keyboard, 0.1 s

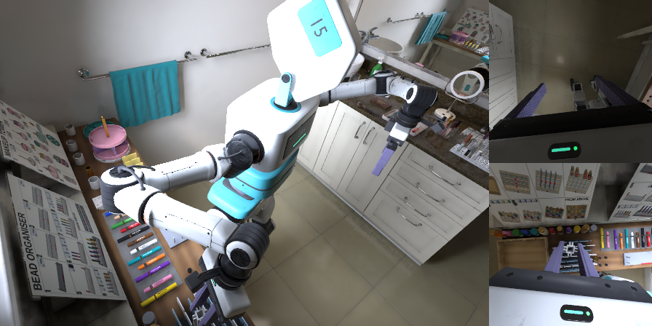R -30 666 211, -31 94 -14, -42 0 91, 33. L 551 608 712, 0 100 0, -57 0 -82, 128. Base. Camera 961, 7 68 73, 99 -10 0

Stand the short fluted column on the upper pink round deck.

R> x33 B -5 0 -1.7
